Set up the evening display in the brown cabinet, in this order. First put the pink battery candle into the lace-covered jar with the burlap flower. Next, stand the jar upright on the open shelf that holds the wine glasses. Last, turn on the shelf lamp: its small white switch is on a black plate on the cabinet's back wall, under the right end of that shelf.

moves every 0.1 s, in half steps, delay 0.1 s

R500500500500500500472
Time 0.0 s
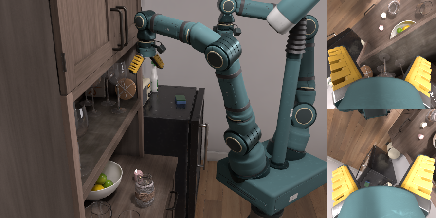C524 R561602620500600500418500442087e643576621 L481612584500600500418500442087e546579533

R492512498501496502500 L501518498
R480532496505490506500 L501546498498500501500
R467556492508482509500 L499570496
R455578490511476512500 L499582491497500503500
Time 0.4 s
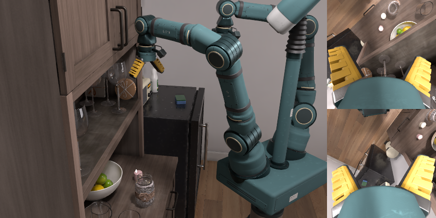C524 R559605620498600501420499440087e642576621 L481616584500600499418499442087e546579532

R447590488512472514500 L498592485499498504500
R443596487512470514500 L500602479498498506500
R442598484512468514500 L498608472500496508500
R440598486514468517500 L498606466499494510500
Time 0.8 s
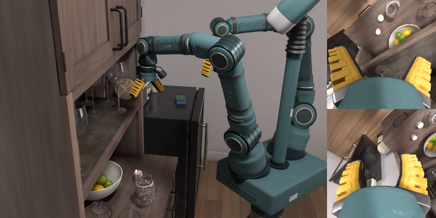C524 R547626617487599509435499424060e638576621 L481638581496600497419495442087e548579530

R441596486514468517500 L498602460500494513500
R442596484514468517500 L498602453501494517500
R442596484512470516500 L493598448504494520500
R441598486512470516500 L489594440506492523500
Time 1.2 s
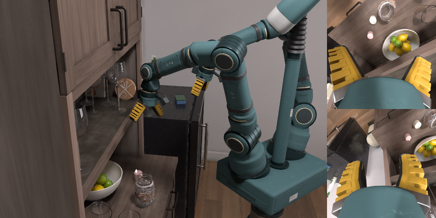C524 R535646614474596514455501411060e630577622 L480661572486599497423488438087e550579528

R441598486514468517500 L484590435506492527500
R442598484514468517500 L479586431510494530500
R440598486514468517500 L475578430513498533500
R438596485514468517500 L471568431515502534500
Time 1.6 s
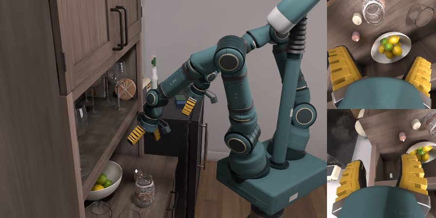C524 R523666611461591516475506403060e616581621 L476679558468595502429477433087e550580527

R449578489510474514500 L476548447515504527500
R467552492508482509500 L485528466511504518500
R480530496504488507500 L493514483507504511500
R484524497505492506500 L494512486506504508500e487500515
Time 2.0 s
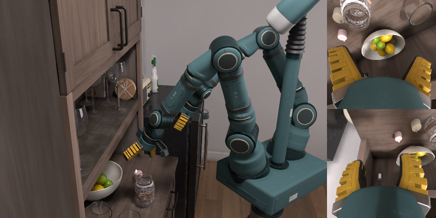C524 R514681609451586515491512401060e603586616 L472689549452587512432472433087e547580528

R482526497503492505500 L492512485506504508500e485500516
R478528496503492505500 L491516483508504509500e482504511
R480528498505490506500 L492514485508504509500
R472538496505486506500 L495520484512508510500
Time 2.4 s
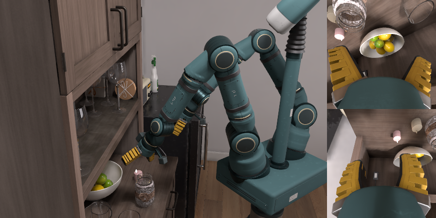C524 R510686608447584513496513401060e598588612 L471692546448584518431471433087e544580531

R457558491503480509500 L494528477517512512500
R443576489500474508500 L496538474524516511500
R436582485493468508500e423568429 L501542477528518511500
R433586488487466509500e419580469 L512544483531520509500
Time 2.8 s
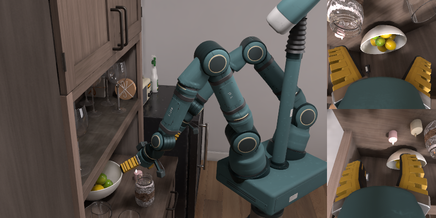C524 R500699607442581505511515402060e587595601 L470698541444576534427475436087e536584530

R430586489485466508500e421586512 L517540491533518510500
R428584491484466505500e427590541 L521536494533516508500
R430580489484466505500 L526536497535516509500
R438570492486472506500 L527532500535514509500
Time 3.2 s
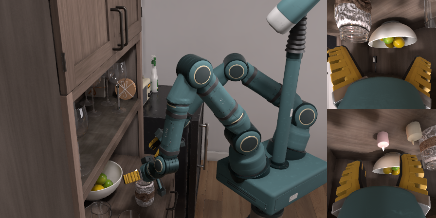C524 R486717604440578482535505406060e571613601 L474706539446562557421484441087e522593525

R454552492488478505500 L528528504536512511500
R470530495493486504500 L527522508536510511500
R486512498 L529520509536506513500
R496504501 L528516511536504513500
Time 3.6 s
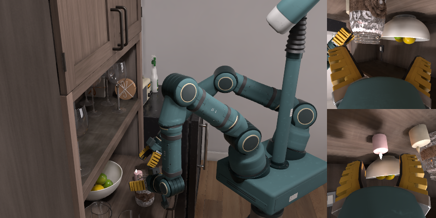C524 R477727603441575468548500412060e563628607 L480712540447541575417493445087e510606517

L526512512535502515500
L521510513535500515500
L518506510529498513500
L514504508524496511500
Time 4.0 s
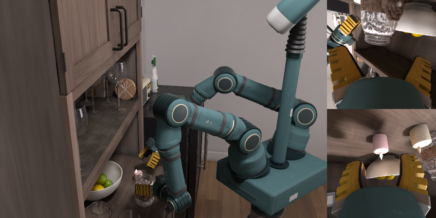C524 R477727603441574468547500412060e562629608 L485714543445515582417499444087e503621510

L512502508519496512500
L510502507516496509500
L505500504509498505500
hold
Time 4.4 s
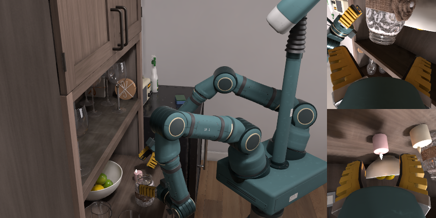C524 R477727603441574468547500412060e562629608 L487714544442501581419500442087e501630505

hold
R485516493 L490506514
R473534486 L479512527
R465544483 L472514537
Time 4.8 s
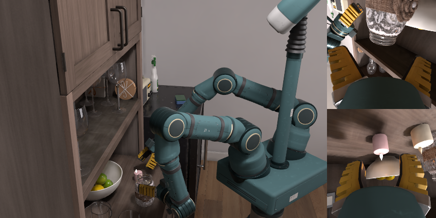C524 R475729602441574468547500412060e562630607 L486715546442500581419500442087e500631505

R467540484 L472512537
R473534486 L472508537
R477528487 L472506536
R485516493 L478504531
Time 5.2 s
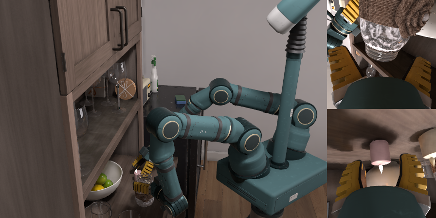C524 R469737599441574468548500412060e558641605 L480717554442500582418500442087e497634509

L484502524
L492500512
L497500503
hold
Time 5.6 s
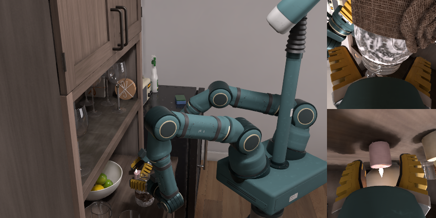C524 R468738598441574468547500412060e557644604 L477718558442500581419500442087e495634512

R500500500500500500460 L500500500500500500460
R500500500500500500460 L502500501500500500460
R500500500500500500460 L500500500500500500460
hold
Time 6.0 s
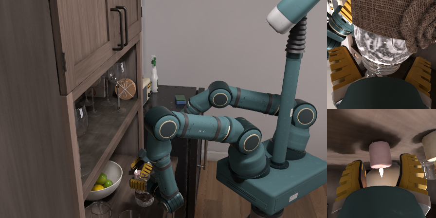C524 R468738598441574468547500412060e557644604 L477718558442500581419500442082e495634512

L500500500500500500460
R500500500500500500460 L500500500500500500490
R500502500500498500490 L500500500500500500490
R500502500500498500490 L500500500500500500490
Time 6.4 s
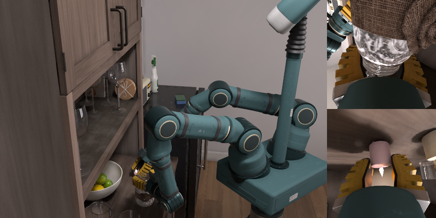C524 R468738598441574468547500412034e557644604 L477718558442500581419500442057e495634512

R500502500500500500490 L500500500500500500490
R500502500500502500490
hold
R500502500500500500500
